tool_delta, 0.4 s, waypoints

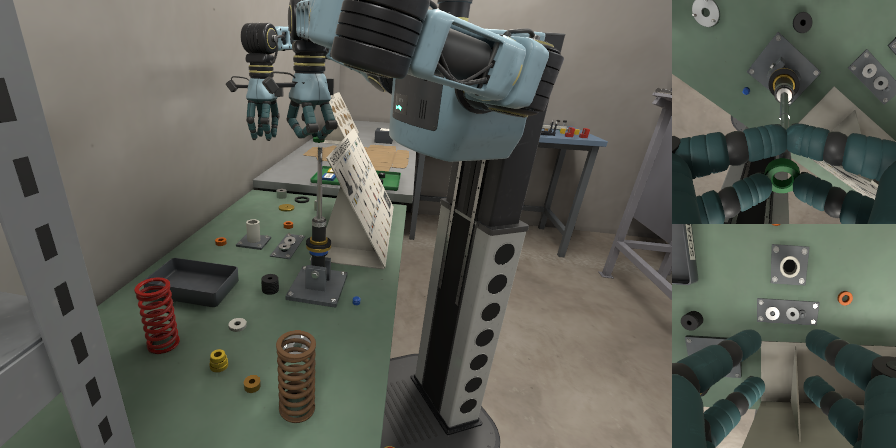R -181 182 987, 0 100 -1, 13 1 99, 28, tips 19 -22 131, 19 22 131, -19 22 131, -19 -22 131. L -48 158 761, 1 100 1, -48 0 88, 0, tips 19 7 105, 19 -5 104, -19 -15 109, -19 13 109. Base. Camera 511, 1 40 92, 100 -3 0

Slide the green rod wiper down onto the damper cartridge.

R500500500500500500499t500500500i500500500m500500500r500500500 L497502505500500499501t500498499i500502499m500510493r500489493 B500500500
